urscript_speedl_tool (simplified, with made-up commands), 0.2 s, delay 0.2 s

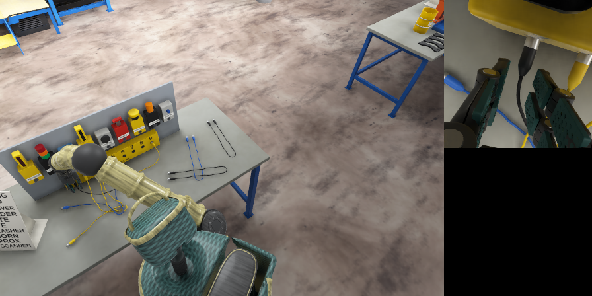R -778 1352 869, -5 100 7, 81 0 58, 30. Base. Camera 1433, 1 76 65, 100 -1 0

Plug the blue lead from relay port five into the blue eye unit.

speedl(in_tool([-0.046, -0.089, -0.051, 0.06, -0.10, -1.04]), a=5)
rq_move(186)
set_base([0.000, 0.000, 0.00])
